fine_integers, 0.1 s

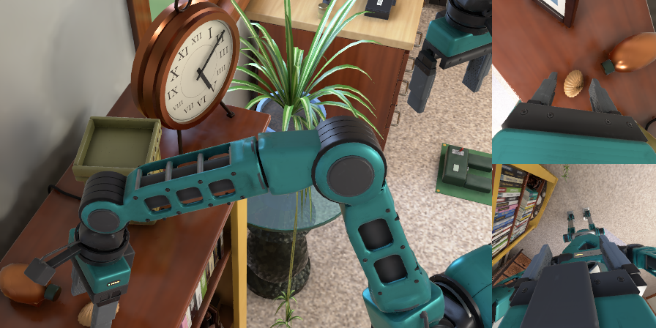R 280 44 229, 0 0 -100, 0 -100 0, 94. L 293 620 33, -3 31 -95, 99 11 0, 62. Camera -164 598 788, 60 -30 -75, -45 -89 0
28026,4363,22906,-31407,20,0,9400,29259,62024,3347,-19352,-21521,-3043,6200

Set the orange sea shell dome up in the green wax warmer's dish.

28038,4360,22905,-31406,22,1,9400,29260,62025,2747,-19341,-21536,-3032,6200
